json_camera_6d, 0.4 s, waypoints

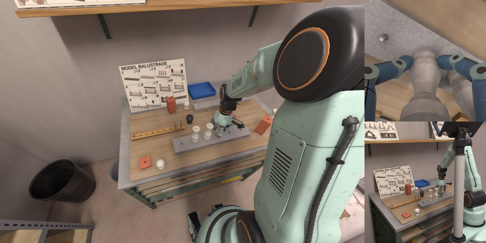R 203 50 692, 4 65 76, -97 22 -14, 35, tips 0 -26 147, 23 12 146, -22 12 146. Base. Head -14 50. Camera 646, 0 -64 -77
{"arm": {"position": [0.203, 0.050, 0.692], "rotation": [0.256, 0.726, -0.638, -0.966, 0.221, -0.135], "gripper": 0.035, "thumb": [0.000, -0.026, 0.147], "index": [0.023, 0.012, 0.146], "middle": [-0.022, 0.012, 0.146]}, "base": [0.000, 0.000, 0.000], "head": [-0.244, 0.872]}

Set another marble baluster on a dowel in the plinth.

{"arm": {"position": [0.203, 0.050, 0.690], "rotation": [0.256, 0.728, -0.636, -0.966, 0.222, -0.135], "gripper": 0.037, "thumb": [0.000, -0.028, 0.147], "index": [0.025, 0.013, 0.146], "middle": [-0.024, 0.013, 0.146]}, "base": [-0.001, 0.000, 0.000], "head": [-0.244, 0.873]}
